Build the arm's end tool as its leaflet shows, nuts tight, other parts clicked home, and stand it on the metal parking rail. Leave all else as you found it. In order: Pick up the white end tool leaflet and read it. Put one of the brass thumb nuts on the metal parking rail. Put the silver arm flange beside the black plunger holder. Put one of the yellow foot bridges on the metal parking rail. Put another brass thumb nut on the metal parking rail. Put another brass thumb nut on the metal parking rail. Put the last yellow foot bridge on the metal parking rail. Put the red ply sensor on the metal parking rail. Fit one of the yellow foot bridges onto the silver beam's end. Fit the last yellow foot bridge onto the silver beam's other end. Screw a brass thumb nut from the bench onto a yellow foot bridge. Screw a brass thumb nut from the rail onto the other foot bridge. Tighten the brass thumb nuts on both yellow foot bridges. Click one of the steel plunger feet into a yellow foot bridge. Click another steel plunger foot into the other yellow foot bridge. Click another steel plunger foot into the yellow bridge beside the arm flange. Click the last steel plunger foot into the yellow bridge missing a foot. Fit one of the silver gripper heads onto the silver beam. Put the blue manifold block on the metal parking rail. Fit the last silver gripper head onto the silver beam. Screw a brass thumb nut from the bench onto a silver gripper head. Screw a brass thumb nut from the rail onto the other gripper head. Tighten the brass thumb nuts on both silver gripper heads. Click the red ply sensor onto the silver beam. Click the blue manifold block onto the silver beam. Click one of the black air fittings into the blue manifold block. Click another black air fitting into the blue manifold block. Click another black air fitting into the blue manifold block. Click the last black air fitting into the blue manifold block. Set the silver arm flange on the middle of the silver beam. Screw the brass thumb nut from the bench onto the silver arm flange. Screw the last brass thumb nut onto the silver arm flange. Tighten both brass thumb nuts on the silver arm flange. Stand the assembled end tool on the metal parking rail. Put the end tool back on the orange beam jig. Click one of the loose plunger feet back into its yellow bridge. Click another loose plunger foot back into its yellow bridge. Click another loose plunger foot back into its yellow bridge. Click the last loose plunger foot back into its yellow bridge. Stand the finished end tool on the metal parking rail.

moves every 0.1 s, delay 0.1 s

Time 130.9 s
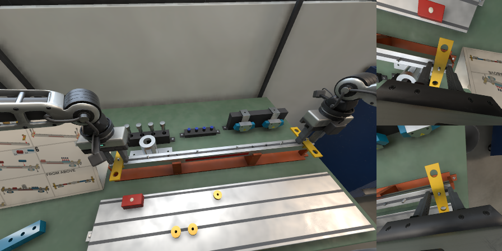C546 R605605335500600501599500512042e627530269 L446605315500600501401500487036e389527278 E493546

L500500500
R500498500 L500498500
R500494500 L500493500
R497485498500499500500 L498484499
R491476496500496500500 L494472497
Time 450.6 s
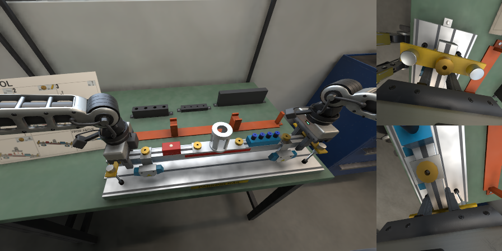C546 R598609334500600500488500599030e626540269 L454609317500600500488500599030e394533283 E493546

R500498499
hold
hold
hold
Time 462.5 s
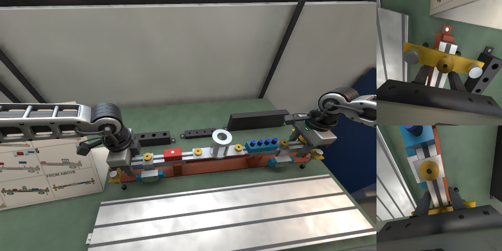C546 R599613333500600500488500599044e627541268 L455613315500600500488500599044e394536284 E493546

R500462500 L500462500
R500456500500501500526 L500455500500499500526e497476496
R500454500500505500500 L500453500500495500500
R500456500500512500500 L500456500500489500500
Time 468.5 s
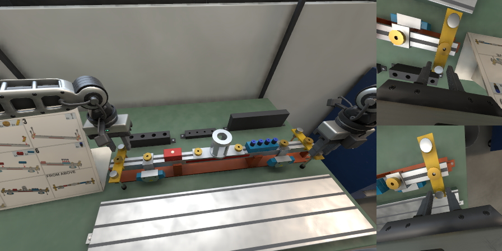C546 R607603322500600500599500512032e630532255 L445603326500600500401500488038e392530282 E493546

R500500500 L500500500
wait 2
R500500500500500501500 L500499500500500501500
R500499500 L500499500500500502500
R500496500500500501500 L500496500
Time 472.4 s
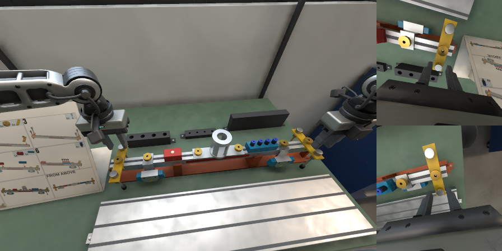C546 R607596326500600500599500512033e630532257 L446596322500600501401500488033e391526280 E493546

R495495544e488517541 L506495456
R496498541 L505498460
R497499530 L504500470
R499500516 L502500483
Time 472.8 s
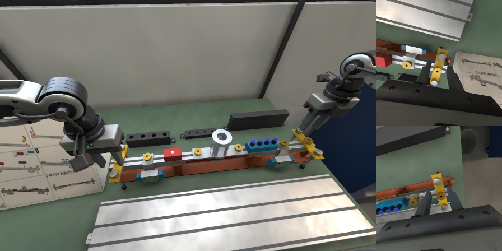C546 R605594341500600500599500512038e625539272 L448594307500600500401500488038e386525273 E493546

R500500507 L501500493
hold
hold
hold
R500504500 L499503500
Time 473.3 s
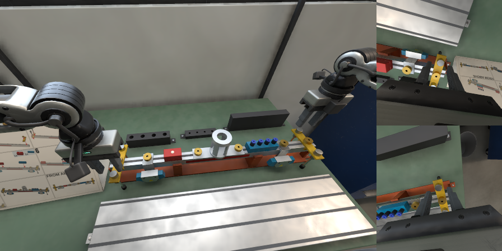C546 R605594345500600500599500512038e624540276 L449594302500600500401500488038e385526272 E493546

R499508500 L498507500
R499513500 L498513500e499502500
R499516501 L498517500
R499516500 L498516500
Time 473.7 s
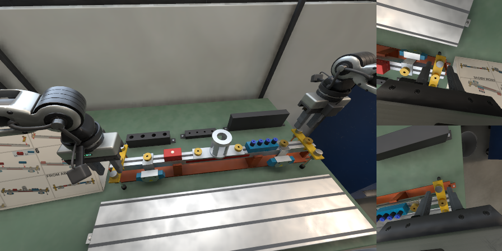C546 R605597345500600500599500512038e623541276 L448597302500600499401500488038e385527272 E493546

R499514500 L499514500
R499509500 L500509500
L500504500
R500501500
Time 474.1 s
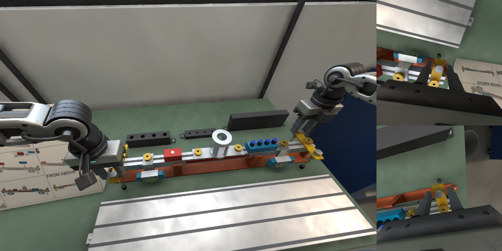C546 R604603346500600500599500512038e623542276 L448603302500600500401500488038e385529273 E493546

hold
R500500500500500500462 L500500500500500500462
hold
hold
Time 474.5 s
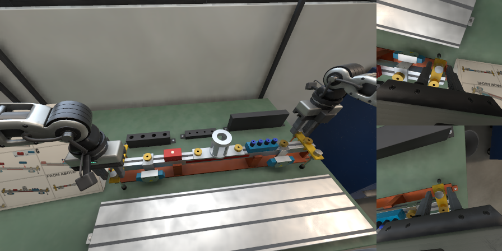C546 R604604346500600500599500512022e623542276 L448604302500600500401500488022e385529273 E493546

hold
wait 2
R500500500500500501500 L500500500500500501500
R500499500 L500499500
R500496500500500501500 L500496500500500501500
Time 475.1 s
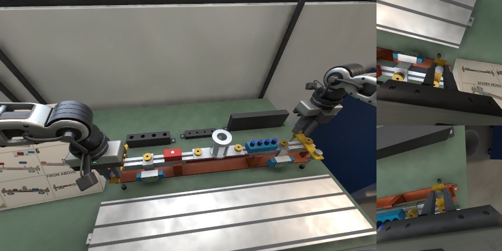C546 R604604345499600500599501512019e623542276 L448604302499600500401499488019e385529273 E493546

R500494500 L500494500
R500493500 L500493500
R500493500500500499500 L500493500500500499500
hold
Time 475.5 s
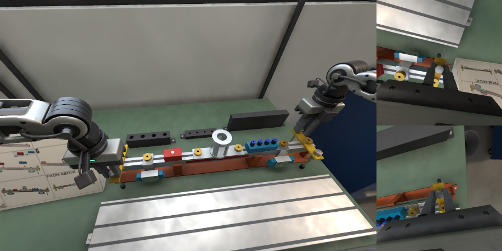C546 R604601346499600500599501512019e623542276 L448601302499600500401499488019e385528273 E493546

R500500500500500499500 L500501500
R500505500 L500505500
R500508500 L500508500
R500509500 L500508500
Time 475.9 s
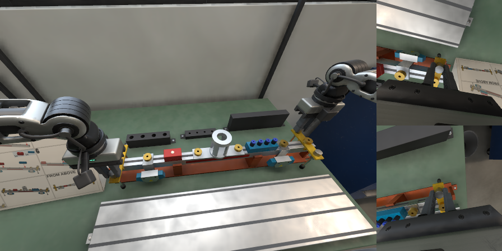C546 R604601346500600500599500512019e623542276 L448602302499600500401499488019e385528273 E493546

R500508500 L500508500
R500506500 L500506500
R500505500 L500505500
hold
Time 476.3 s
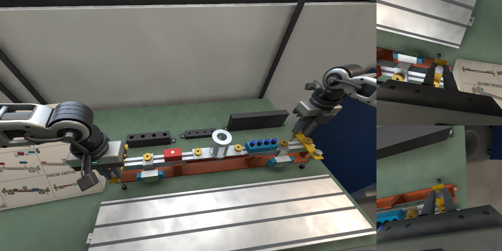C546 R604604346500600500599500512019e623543277 L448604303500600500401499488019e385530274 E493546

hold
R500503500 L499503500
R500502500 L499502500
R500500500 L499500500500500500500
R500498500 L500498500
hold
R500497500 L500497500
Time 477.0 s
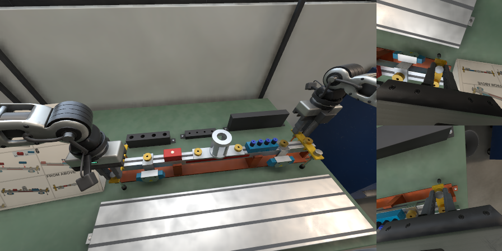C546 R604604345500600500599500512019e623542276 L448604302500600500401500488019e385530273 E493546

hold
hold
R500497500500500500514 L499497500501500500515
L499498500501500500514
L500498500500500500500
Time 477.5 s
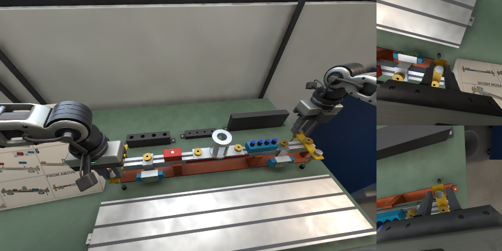C546 R604603346500600500599500512033e623542276 L448603302500600500401500488034e385530273 E493546

hold
R500499500 L500499500
R500495500 L500495499
R499489499500498500500 L499487499
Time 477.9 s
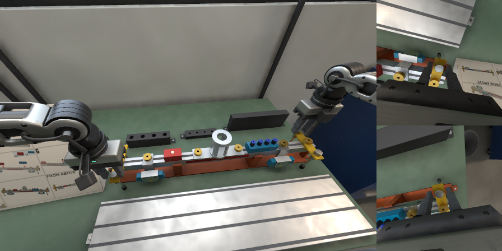C546 R604603346500600500599500512033e623542276 L448603302500600500401500488033e385529273 E493546

R499484498500496500500 L497478498
R498484497500489500513 L494470496e495485489
R497488494500479500500 L489464493e491483482
R497494491500469500500 L487466492500500500513
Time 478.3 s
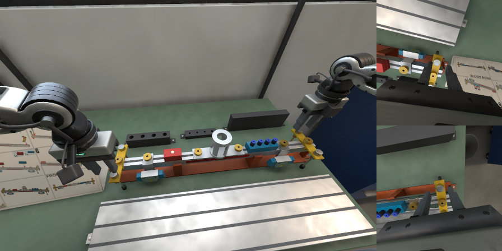C546 R604596345500600500597500524046e624541276 L446592301500600500401500488033e383525270 E493546

R496499489500463500500 L489474493
R495502488500460500500 L493485495
R495502488500459500500
R495502488500459500500
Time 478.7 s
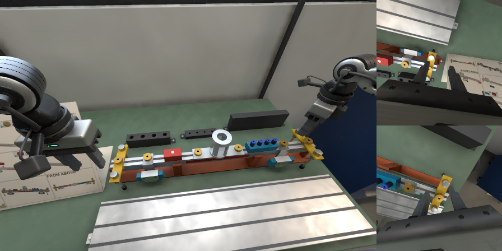C546 R602596340500600500570500571046e625539272 L442582299500600500401500488046e380522262 E493546

R495502488500459500500
R495502489500460500500 L500500500
R495502489500462500500
R496501491499468500500
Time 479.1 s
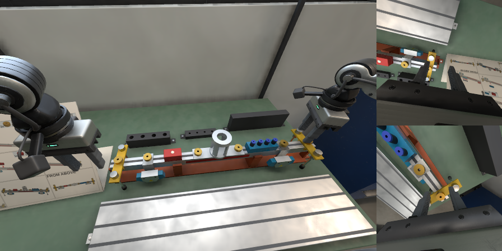C546 R600597335500600501518499598046e627538268 L442583298500600500401500488046e380521262 E493546

R497501494499477500500
R498501497500487500500
R499500498500495500500
hold
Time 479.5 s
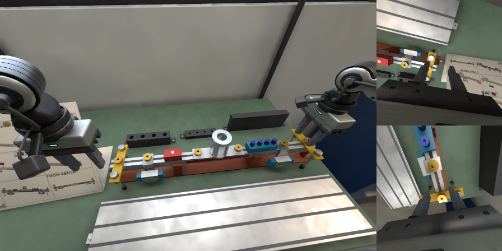C546 R598597333500600500489500599046e627537267 L442583298500600500401500488046e380521262 E493546

R500500500
hold
L501501501500503500500
L502503503500508500500
L505505506500516500500
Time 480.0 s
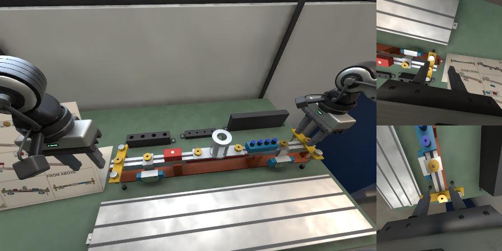C546 R599597332500600500488500599046e627537267 L442583299500600500400500491046e380522263 E493546

L508508510500526500500
L510511513500533500500
L511512514500537500500e510501517
L511512514500539500500e511501517
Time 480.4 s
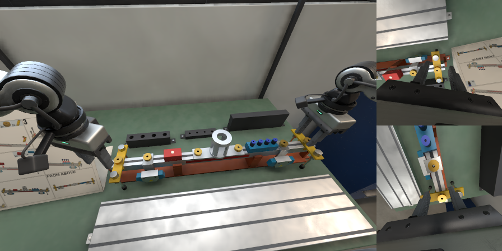C546 R599597332500600500488500599046e627537267 L446587303500600500405500531046e382523268 E493546

L511513514500539500500e511503517
L512513515500539500500
L511513515500540500500
L511512514500538499500
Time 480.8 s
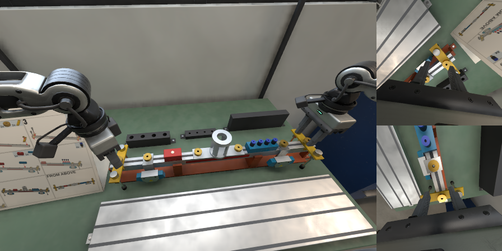C546 R599597332500600500488500599046e627537266 L450592310499600500438500578046e388524276 E493546

L511511513500536499500
L509509511501530500500
L506507508501521500500
L503504504500512500500
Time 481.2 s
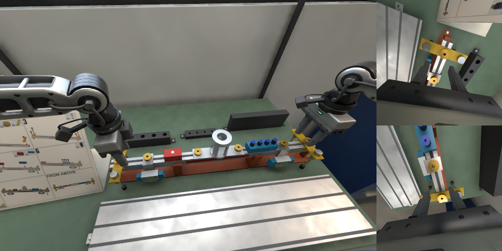C546 R598597332500600500488500599046e627537266 L455597315500600500481500598046e392527281 E493546

hold
hold
hold
R500504500e500506500 L500504500
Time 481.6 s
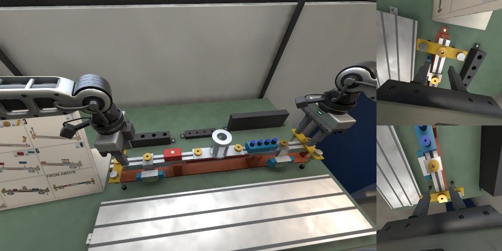C546 R598597332500600500488500599046e627537267 L455597315500600500488500599046e393527282 E493546

R500509501 L500509501
R501516501 L500516501
R501522501 L500522501
R500527500 L500527499
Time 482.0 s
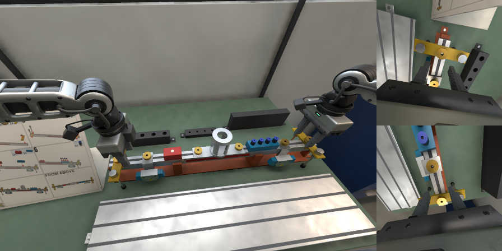C546 R599601333500600500488500599046e627538267 L455601316500600500488500599046e393528283 E493546

R500527500 L500527500
R500524500 L500523500
R500518500 L500518500
R500511500 L500511500
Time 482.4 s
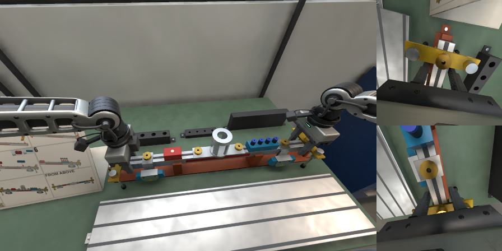C546 R599611333500600500488500599046e627540268 L455611315500600500488500599046e394534284 E493546

R500506500 L500505500
L500502500
hold
hold
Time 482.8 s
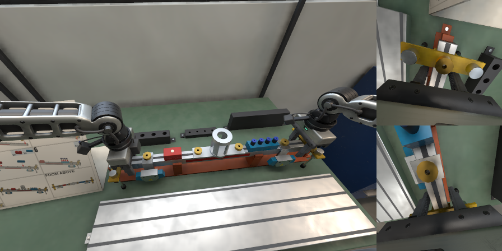C546 R599614333500600500488500599046e626541269 L455614316500600500488500599046e395536284 E493546

R500500500500500500460 L500500500500500500460
R500500500500500500460 L500500500500500500460
R500500500500500500460 L500500500500500500462
hold
hold
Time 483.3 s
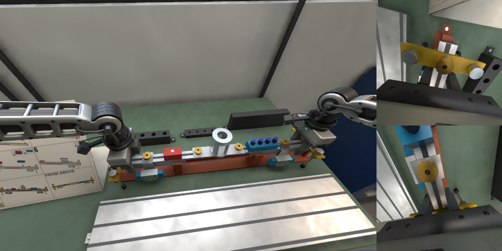C546 R599614333500600500488500599030e626541269 L455614316500600500488500599030e395536284 E493546

hold
R500498500 L500498500
R500496500 L500497500
R500493500 L500493500
R500489500 L500489500
R500485500 L500486500
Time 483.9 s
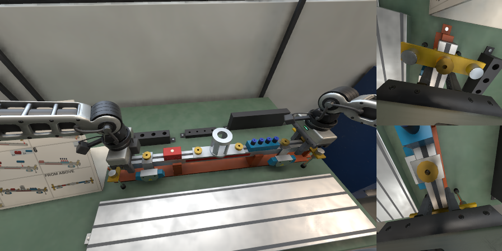C546 R599613332500600500488500599030e626541268 L455613315500600500488500599030e394535284 E493546

R500484500 L500485500
R500483500 L500484500
R500486500 L500486500
R500490500 L500490499
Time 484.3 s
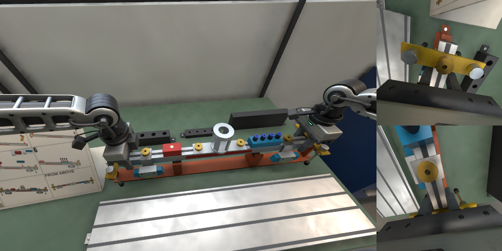C546 R599608333500600500488500599030e627540267 L455608315500600500488500599030e394533283 E493546

R500493499 L500493499
hold
hold
hold
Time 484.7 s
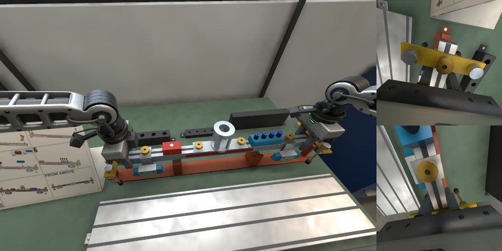C546 R599606333500600500488500599030e627539267 L455606315500600500488500599030e394532283 E493546

B496500500
B485500500
B470500500
R500495497 B456500499
B447500499
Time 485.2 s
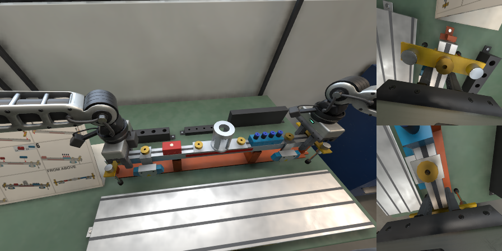C546 R599607332500600500488500599030e627539266 L455606315500600499488500599030e394532282 E493546

B442500499
B442500500
B447500500
B456500500
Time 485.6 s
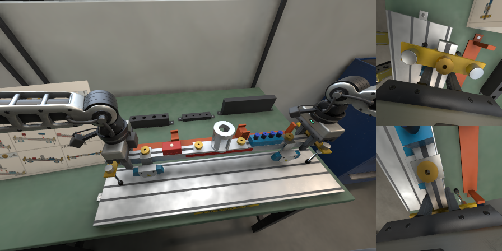C546 R599606333500600500488500599030e627539267 L455606315500600500488500599030e393532283 E493546

B470500499
B485500499
hold
hold
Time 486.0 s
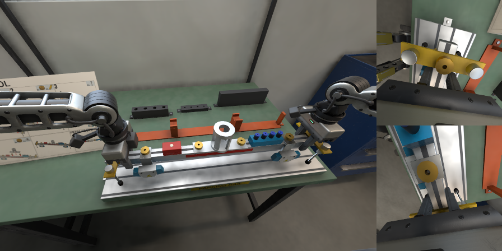C545 R599606333500600500488500599030e627539268 L455606316500600500488500599030e393532284 E493546

hold
hold
hold
hold
